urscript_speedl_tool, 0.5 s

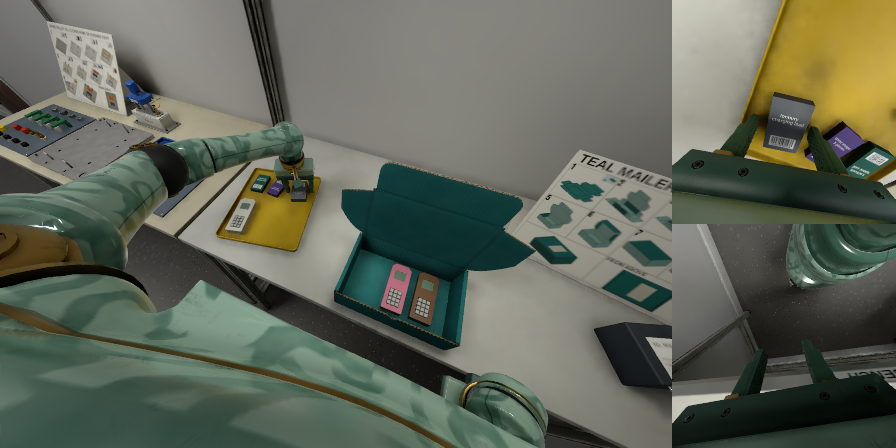R 253 592 -28, 16 99 3, -90 14 42, 50. L -120 560 533, 1 99 13, -100 1 -1, 68. Base. Head 24 55. Camera 1444, 0 82 57, 100 0 0

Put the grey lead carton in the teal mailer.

speedl(in_tool([0.000, 0.000, 0.000, 0.00, 0.00, 0.00]), a=5) # right
rq_move(140) # right
speedl(in_tool([-0.001, 0.001, 0.001, 0.00, 0.00, 0.01]), a=5) # left
rq_move(232) # left
set_base([0.000, 0.000, 0.000])
set_head([0.00, 0.00])
